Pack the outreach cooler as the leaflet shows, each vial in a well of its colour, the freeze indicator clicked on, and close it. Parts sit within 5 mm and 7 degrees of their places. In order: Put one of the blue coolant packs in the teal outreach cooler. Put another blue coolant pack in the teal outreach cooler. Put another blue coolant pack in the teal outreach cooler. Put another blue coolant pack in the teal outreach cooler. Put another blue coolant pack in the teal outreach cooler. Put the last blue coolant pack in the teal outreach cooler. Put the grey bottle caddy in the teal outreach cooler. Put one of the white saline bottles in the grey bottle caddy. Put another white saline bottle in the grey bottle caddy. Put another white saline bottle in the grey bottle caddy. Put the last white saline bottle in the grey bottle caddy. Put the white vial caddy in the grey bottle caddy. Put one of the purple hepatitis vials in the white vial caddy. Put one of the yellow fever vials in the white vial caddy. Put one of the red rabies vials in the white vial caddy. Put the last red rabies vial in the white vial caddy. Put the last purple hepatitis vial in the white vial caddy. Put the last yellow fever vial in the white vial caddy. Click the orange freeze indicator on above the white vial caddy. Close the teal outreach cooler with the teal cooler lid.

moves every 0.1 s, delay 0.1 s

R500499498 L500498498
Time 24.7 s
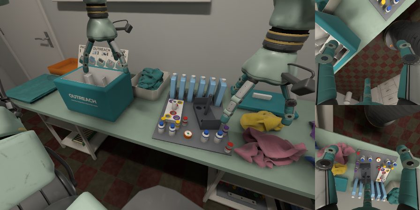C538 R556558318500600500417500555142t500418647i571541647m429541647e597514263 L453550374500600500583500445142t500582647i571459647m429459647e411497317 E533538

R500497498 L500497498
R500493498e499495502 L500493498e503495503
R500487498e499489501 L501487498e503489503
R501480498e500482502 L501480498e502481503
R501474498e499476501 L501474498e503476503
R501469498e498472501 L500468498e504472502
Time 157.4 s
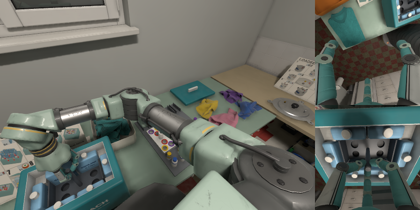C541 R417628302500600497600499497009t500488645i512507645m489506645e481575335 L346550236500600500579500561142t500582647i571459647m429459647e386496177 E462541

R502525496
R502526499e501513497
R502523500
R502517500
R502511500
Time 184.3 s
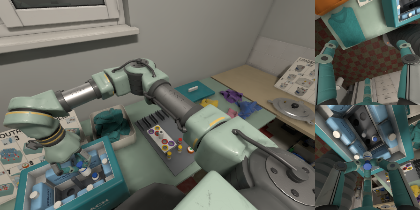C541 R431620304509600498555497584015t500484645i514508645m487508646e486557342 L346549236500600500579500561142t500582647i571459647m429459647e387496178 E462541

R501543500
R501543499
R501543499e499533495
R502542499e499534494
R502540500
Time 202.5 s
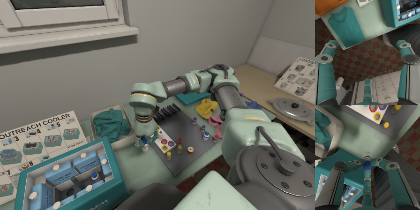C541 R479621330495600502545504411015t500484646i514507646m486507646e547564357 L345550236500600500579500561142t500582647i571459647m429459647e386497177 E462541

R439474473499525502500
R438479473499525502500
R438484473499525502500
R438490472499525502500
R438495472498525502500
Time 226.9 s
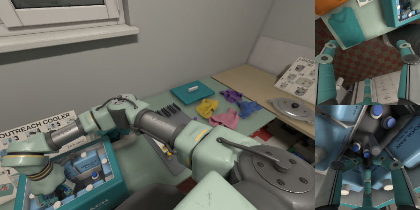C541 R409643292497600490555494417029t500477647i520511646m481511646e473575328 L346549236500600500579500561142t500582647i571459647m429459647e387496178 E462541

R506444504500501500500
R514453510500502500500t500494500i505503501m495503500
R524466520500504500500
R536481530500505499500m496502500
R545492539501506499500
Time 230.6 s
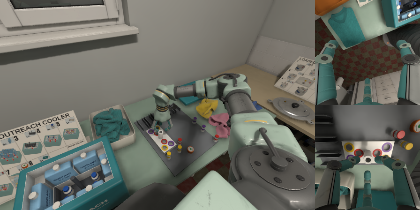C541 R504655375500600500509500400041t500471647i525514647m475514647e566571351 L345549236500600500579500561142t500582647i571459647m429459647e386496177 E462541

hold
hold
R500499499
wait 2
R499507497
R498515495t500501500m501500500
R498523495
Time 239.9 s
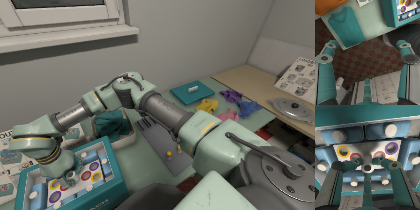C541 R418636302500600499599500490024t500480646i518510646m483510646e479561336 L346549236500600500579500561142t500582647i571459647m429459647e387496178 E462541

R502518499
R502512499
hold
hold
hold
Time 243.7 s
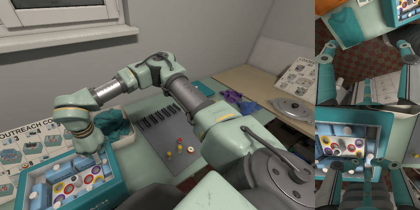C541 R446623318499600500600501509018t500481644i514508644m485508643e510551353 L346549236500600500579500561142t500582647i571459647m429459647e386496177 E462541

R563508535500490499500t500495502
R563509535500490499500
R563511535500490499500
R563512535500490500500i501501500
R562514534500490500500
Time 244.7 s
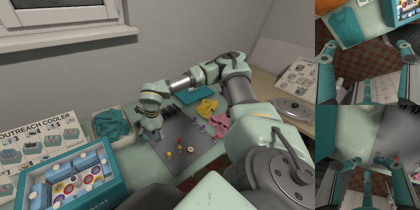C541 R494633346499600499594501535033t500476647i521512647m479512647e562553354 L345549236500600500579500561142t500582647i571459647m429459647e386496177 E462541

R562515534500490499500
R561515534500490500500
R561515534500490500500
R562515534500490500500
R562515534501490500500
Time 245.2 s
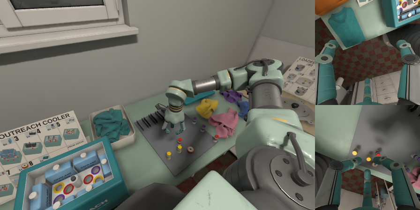C541 R520640360500600499588500548033t500476647i521512647m479512647e584556344 L345549236500600500579500561142t500582647i571459647m429459647e386496177 E462541

R562515534501490500500
R561515534501490500500
R561515533500490499500
R561514534500490499500
R560514534500490500500
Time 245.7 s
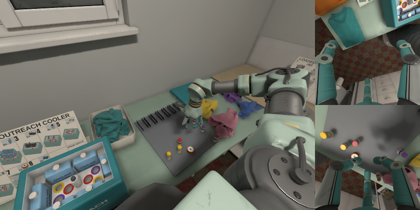C541 R547647376500600499579500561033t500476647i521512647m479512647e597559335 L345549236500600500579500561142t500582647i571459647m429459647e385496178 E462541

R559514532501490500500
R555514530501491500500
R545517524501492499500
R533521518501494499500
R519521510
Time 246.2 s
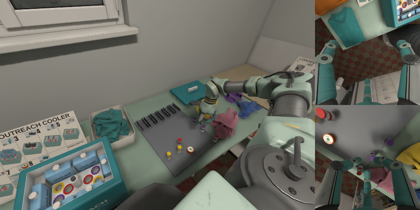C541 R568653387500600499571501570033t500476647i521512647m479512647e598560333 L345549236500600500579500561142t500582647i571459647m429459647e385496178 E462541

R510519505
R503513501
R501508499500500500500
R500503498
R500501498
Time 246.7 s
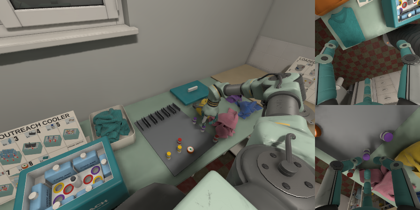C541 R574661390500600500569500572033t500476647i521512647m479512647e595563336 L345549236500600500579500561142t500582647i571459647m429459647e385496178 E462541

hold
R500499499
hold
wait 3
R498498498
hold
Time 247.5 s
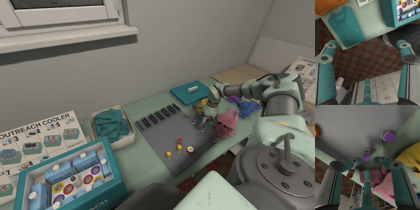C541 R574662390500600500569500572033t500476647i521512647m479512647e595563336 L345549236500600500579500561142t500582647i571459647m429459647e385496178 E462541

hold
hold
R497504498
R495511498
R495517498501499500500
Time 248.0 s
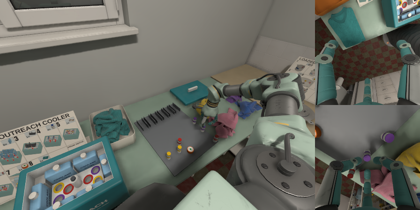C541 R573662390500600500569500572033t500476647i521512647m479512647e595563336 L345549236500600500579500561142t500582647i571459647m429459647e385496178 E462541

R498518498t500501500i499499500m501500500
R500516498t500504499i494496498m506497498
R500513498t500501500i499499500m501500500
hold
R500503499m498501501
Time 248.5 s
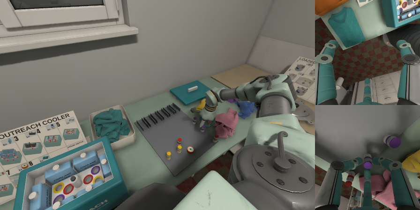C541 R572670390500600500569500573027t500478646i518510646m482511646e591566339 L345549236500600500579500561142t500582647i571459647m429459647e385496177 E462541

hold
Rt500504500i496498500m503498500
Rt500505500m504497500
Rt500505500i495497500m505497500
Rt500505500i496498500m505497500
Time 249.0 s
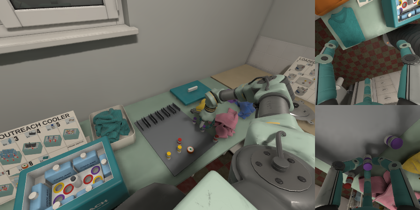C541 R572671390500600501569499573022t500481647i517510647m483510647e591566339 L345549236500600500579500561142t500582647i571459647m429459647e385496178 E462541

Rt500503499i495497498m504498498
Rt500507497i490494495m510495495
Rt500511494i484491491m515491491
Rt500512494i484491491m515491491
R500496499t500509496i487493493m512493493
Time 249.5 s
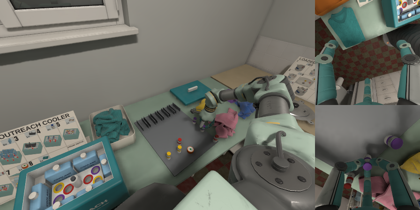C541 R572671390500600500569500573015t500485646i513507646m486508646e591566339 L345549236500600500579500561142t500582647i571459647m429459647e385496178 E462541

R499488498t500507497i490495495m510495495
R496477496500499500500
R487468492500496500500
R476463486500493500500
R461465478501488500500
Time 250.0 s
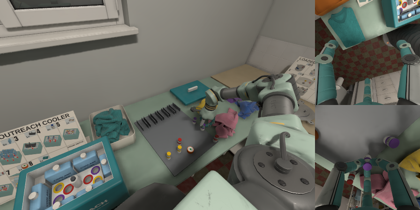C541 R571665389500600500568500574015t500484646i514507646m486508646e594564337 L345549236500600500579500561142t500582647i571459647m429459647e385496177 E462541

R450469472501485500500
R443473468501483500500
R441474466501482499500e492493508
R440474466501482499500e486491513
R439474466501481499500
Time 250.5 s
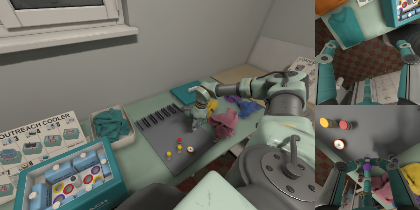C541 R548652378501600502549498587015t500484646i514507646m486508646e595559336 L345549236500600500579500561142t500582647i571459647m429459647e385496178 E462541

R440475466501482499500
R440475465501481499500
R440475465501482500500
R440475466501482500500
R440475466500482499500
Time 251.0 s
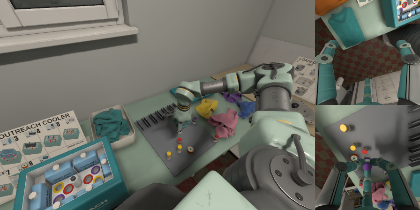C541 R523642364501600504524496597015t500484646i514507646m486508646e584556345 L345549236500600500579500561142t500582647i571459647m429459647e385496178 E462541

R440475466501481499500
R440475466501481499500
R440474466501481499500e438482521
R440474466500482499500
R440474466500482499500
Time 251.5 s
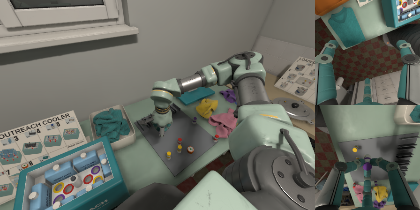C541 R501633352501600506500494600015t500484646i514507646m486508646e567551352 L345549236500600500579500561142t500582647i571459647m429459647e386496178 E462541

R440475466501482499500
R440476466501482498500
R440475466501482498500
R440475466500482498500
R440476465500481499500
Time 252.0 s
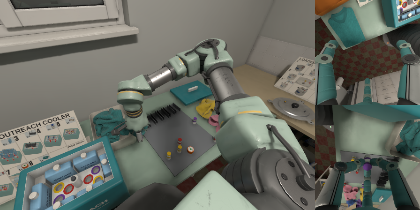C541 R475623339503600508474493596015t500484646i514507646m486508646e537544357 L345549236500600500579500561142t500582647i571459647m429459647e386496177 E462541

R441480465500481499500
R441486466501481499500
R443492468501482499500
R449494471501484499500
R457494476500487499500i489496494
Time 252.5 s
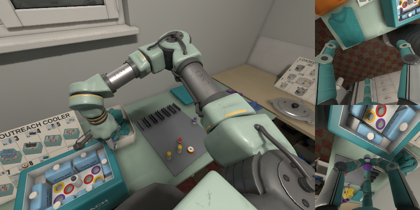C541 R450616325503600509449494586015t500484646i514507646m486508646e509537351 L345549235500600500579500561142t500582647i571459647m429459647e386496177 E462541

R468492481500490499500
R476492486500492500500
R481493488500493500500
R482496489500494500500
R483506489500494500500
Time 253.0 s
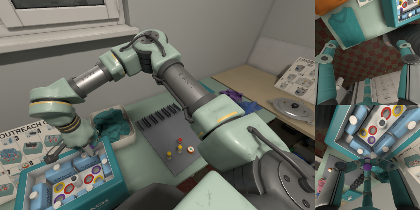C541 R436614318503599510437494577015t500484646i513508646m486508646e494536344 L346549236500600500579500561142t500582647i571459647m429459647e387496178 E462541

R485518491501495500500
R490531493
R495538497
R500541499
R502539500
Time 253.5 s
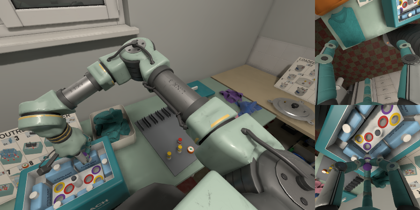C541 R429622314503599511432494573015t500484646i513508646m486508646e487541341 L346549236500600500579500561142t500582647i571459647m429459647e387496178 E462541

R503532499
R502524499
R502515499
R501509500
R501505500
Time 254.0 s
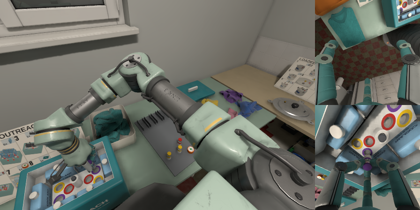C541 R429635314503599511432494573015t500484646i513508646m486508646e485550340 L346549236500600500579500561142t500582647i571459647m429459647e386496177 E462541

R502503500i490495495
R502501500
R502500500
hold
hold
hold
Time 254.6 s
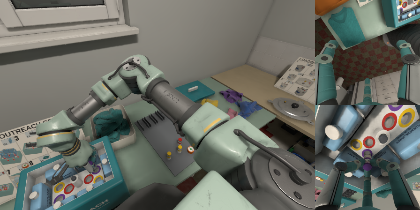C541 R429637314503599511432494573015t500484646i513508646m486508646e485551341 L346549236500600500579500561142t500582647i571459647m429459647e387496178 E462541

hold
R503499500
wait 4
R502505500499500499500
R502511500499500498500
R502514500
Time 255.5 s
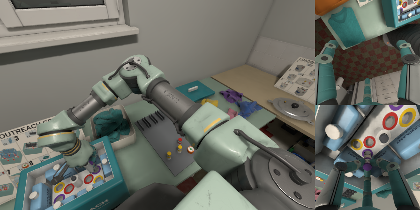C541 R430637315503599511432494573015t500484646i513508646m486508646e485551341 L346549236500600500579500561142t500582647i571459647m429459647e387496178 E462541

R502512500
R502511500
R502511500
R502511500
R502509500
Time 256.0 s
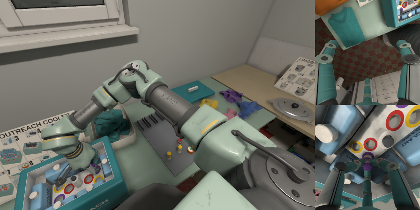C541 R430643315505599510432496573015t500484646i513508646m486508646e484555340 L346549236500600500579500561142t500582647i571459647m429459647e387496178 E462541

R502506500
hold
hold
hold
Rt500506497i493496496m508497496
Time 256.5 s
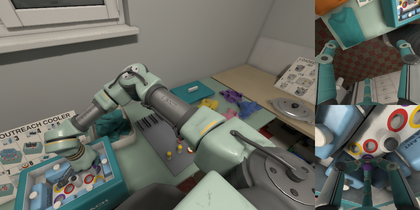C541 R430646315505599510432496573015t500484646i513508646m486508646e484557340 L346549236500600500579500561142t500582647i571459647m429459647e387496178 E462541

Rt500502499i498498499m503499499
Rt500499500i501500500m499500500
Rt500497500i501501500m498501500
Rt500497500i502502500m497501500
Rt500497500i502502500m496501500
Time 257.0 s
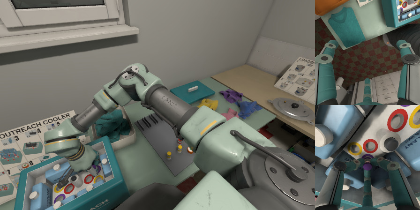C541 R430646315505599510432496573020t500482646i516509646m485509646e484557340 L346549236500600500579500561142t500582647i571459647m429459647e387496178 E462541

Rm496501500
Rm496502500
Rm495502501
R502496501
R502493501m494501501
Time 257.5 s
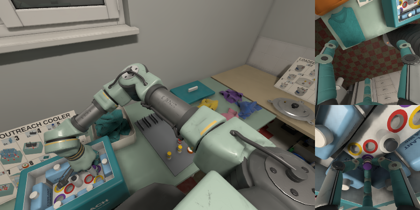C541 R430646315505599510432496573024t500480646i517510646m484510645e484557340 L346549236500600500579500561142t500582647i571459647m429459647e387496178 E462541

R502487501
R502481500m495500501e503492502
R503475500
R503469499
R502459500t500499500i501501500m501500500
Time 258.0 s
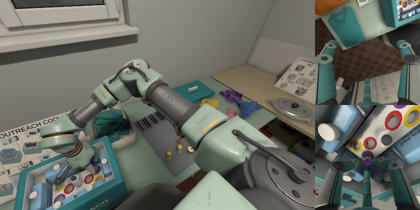C541 R430639315505599510432496573027t500480646i517510646m479511646e484554341 L346549236500600500579500561142t500582647i571459647m429459647e387496178 E462541

R504452500500501500500t500498500i502501500
R511453503500503500500
R520461507500507501500t500497500i503502500m499501500
R535477513499512502500
R547490519499516502500i502501500
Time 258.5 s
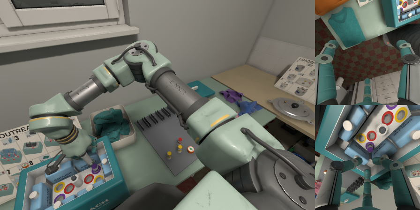C541 R434622316504599510435495576030t500477646i520512646m479511646e489542342 L346549236500600500579500561142t500582647i571459647m429459647e387496178 E462541

R558501523499520502500
R564506525499522502500
R567510526499523503500
R567514525499523503500
R566518525499523502500e572521518
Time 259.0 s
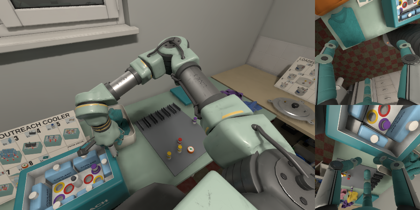C541 R457623326503600507460494592033t500476646i521512646m478512646e511542352 L346549236500600500579500561142t500582647i571459647m429459647e386496177 E462541

R565521525498523502500e572523512
R565524525498523501500
R564526525499523501500
R564527524499522501500
R563528524499522502500
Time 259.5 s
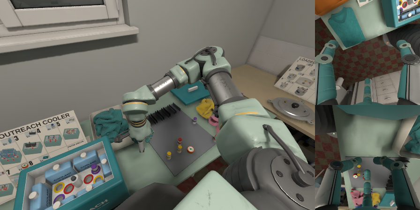C541 R486634337502600504495496600033t500476646i521512646m478512646e547552357 L345549236500600500579500561142t500582647i571459647m429459647e386496177 E462541

R563528524499522502500
R563528524499522501500
R563527524499522501500
R562527524498522501500
R559526523498521501500
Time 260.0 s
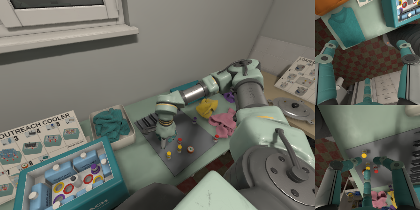C541 R512646347501600501527499596033t500476646i521512646m478512646e576559349 L345549236500600500579500561142t500582647i571459647m429459647e386496178 E462541

R554524520499519501500
R543524516499515500500
R532525512500511500500
R519524507500507500500
R510520503
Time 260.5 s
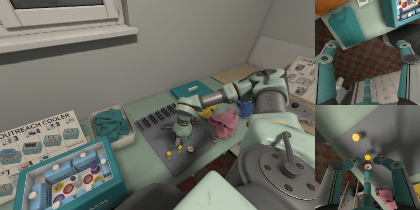C541 R528657353500600499547501588033t500476646i521512646m478512646e588563341 L345549236500600500579500561142t500582647i571459647m429459647e385496178 E462541

R504514500
R501508499
R500504499
hold
hold
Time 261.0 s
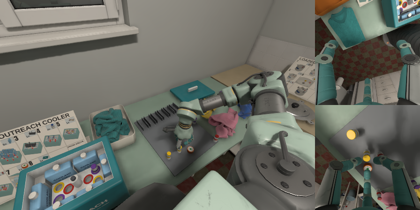C541 R530661354500600500548500588033t500476646i521512646m478512646e588564342 L345549236500600500579500561142t500582647i571459647m429459647e386496178 E462541

hold
hold
hold
R500499499
hold
R499499499
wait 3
R500505498t500499501m501500500
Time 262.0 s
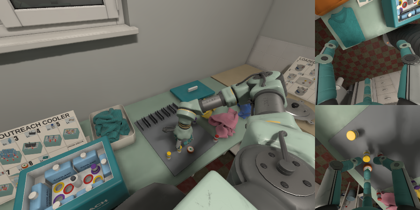C541 R529661354500600500548500588033t500476646i521512646m478512646e587564342 L345549236500600500579500561142t500582647i571459647m429459647e386496178 E462541

R500512497t500503499i495497498m505498498
R499518497t500499500i500499500m501500500
R499519498t500504498i495497498m505497498
R499516498t500500501i501501501m499501501
R500512498t500503500i496498499m504498499
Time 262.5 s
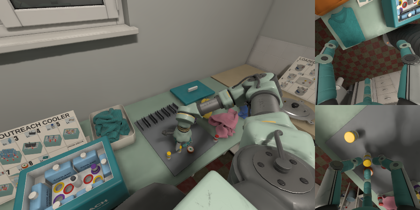C541 R529668353500600500548500588026t500478645i518510645m482510645e585567343 L345549236500600500579500561142t500582647i571459647m429459647e386496178 E462541

R501507499t500507498i491495496m509495496
R500503499t500499501i502501501m498501501
hold
Rt500499501i502501502m498501502
Rt500506497i493496497m507496497
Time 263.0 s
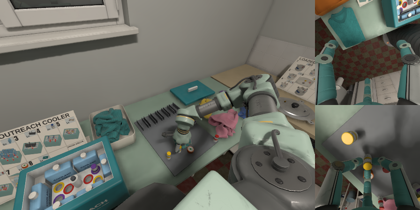C541 R529670353500600500548500588027t500478647i518511646m482511646e584568344 L345549236500600500579500561142t500582647i571459647m429459647e386496178 E462541

Rt500512495i486492493m514492493
Rt500503501i497499501m502499501
Rt500499501i500500501m500500501
Rt500504498i494496497m506497497
Rt500509495i487492492m513492492
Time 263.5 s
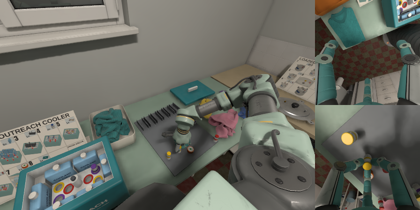C541 R528670353500600500548500588018t500482646i514508646m486508645e584568344 L345549236500600500579500561142t500582647i571459647m429459647e386496178 E462541

Rt500510495
R501497499t500510496i487492493m513493494
R501489499e502493500
R501478499e504488499
R499463499m512493493
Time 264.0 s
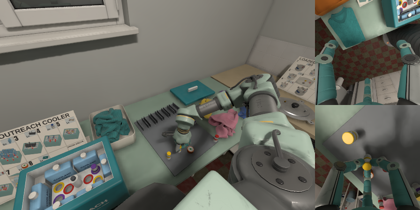C541 R529669353500600500548500588015t500483645i513508645m487507645e584568344 L345549236500600500579500561142t500582647i571459647m429459647e386496178 E462541

R497452497t500510495
R489447493500501499500
R478447487500502499500
R464454480500503499500
R453460475500504498500
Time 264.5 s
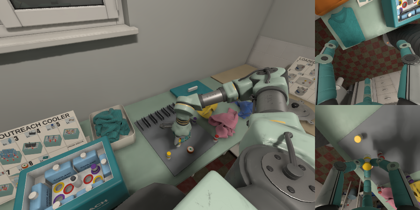C541 R524650351500600500549500587015t500483645i513508645m487507645e587561342 L345549236500600500579500561142t500582647i571459647m429459647e385496178 E462541

R446466472499504498500
R444468471499505498500
R443469470499505498500
R444469469500505498500e434486522
R444469469500504498500
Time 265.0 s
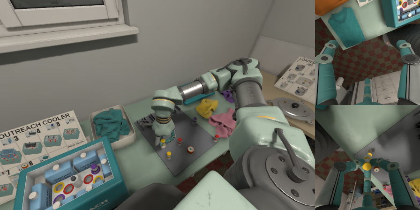C541 R502636340503600499554499584015t500483645i513508645m487507645e569557352 L345549236500600500579500561142t500582647i571459647m429459647e386496178 E462541

R444469469500504498500
R444470469499504498500
R443470470499504498500
R443470470499505499500
R443471470500505499500
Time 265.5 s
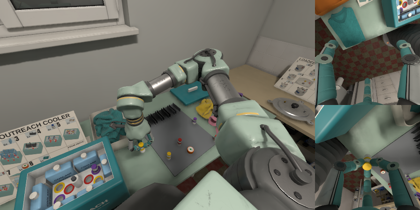C541 R478624328507600499559497581015t500483645i513508645m487507645e540552357 L345550236500600500579500561142t500582647i571459647m429459647e386497177 E462541

R443473469500505499500
R442476468500504498500
R441480468500504498500
R441485468500504498500
R445490470500505499500
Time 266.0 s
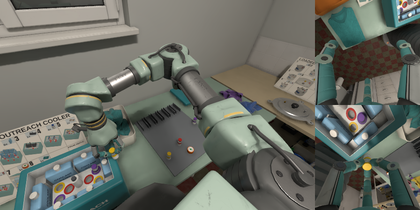C541 R454615315509600498564495576015t500483645i513508645m487507645e511546353 L345550236500600500579500561142t500582647i571459647m429459647e386497177 E462541

R451497473500504499500
R462509479500503499500
R473523485500502500500
R485534492
R494539496
